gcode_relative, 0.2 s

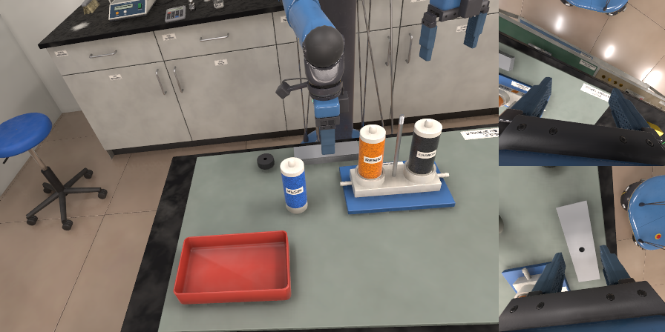R 540 -300 59, 2 0 -100, -95 31 -2, 58. L 519 -12 196, 0 0 -100, 0 100 0, 94. Camera 1149 -540 594, -74 7 -67, 24 96 -17

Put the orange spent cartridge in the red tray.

T1 G91 G1 X2.4 Y4.1 Z18.2 A0.3 B-3.0 C-4.6 S57.9
